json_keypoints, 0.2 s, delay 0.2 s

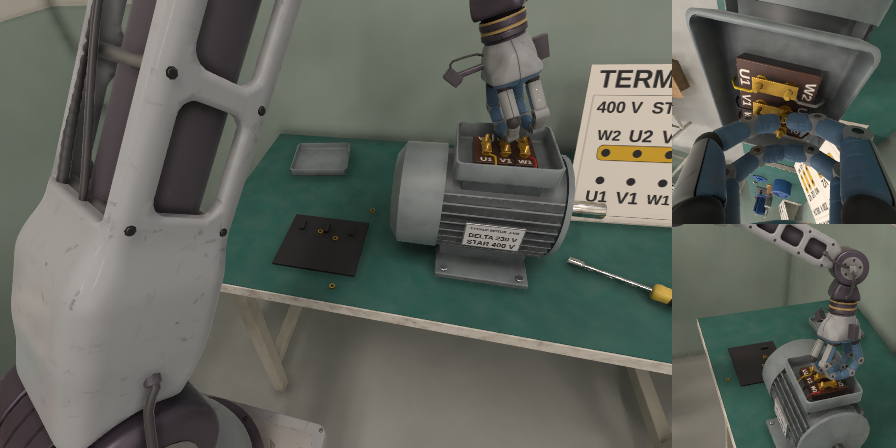R 838 -346 233, -13 -35 -93, 96 18 -20, 5, tips 18 -11 131, 18 10 131, -18 6 129, -18 -6 129. Base. Camera 275 -214 535, 70 24 -68, 25 -96 -7
{"arm": {"points": [854.3, -304.7, 344.5, 826.2, -348.5, 235.7, 850.1, -344.2, 230.6], "thumb": [18.2, -10.6, 130.7], "index": [18.4, 10.1, 131.0], "middle": [-18.4, 6.2, 129.3], "ring": [-18.4, -6.3, 129.3]}, "base": [0.0, 0.0, 0.000]}

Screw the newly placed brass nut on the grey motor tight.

{"arm": {"points": [859.6, -311.5, 342.4, 822.2, -345.4, 233.1, 841.7, -347.7, 229.0], "thumb": [18.3, -6.6, 128.5], "index": [18.4, 4.0, 127.8], "middle": [-18.4, 3.5, 127.9], "ring": [-18.4, -3.5, 127.9]}, "base": [0.1, 0.0, 0.000]}
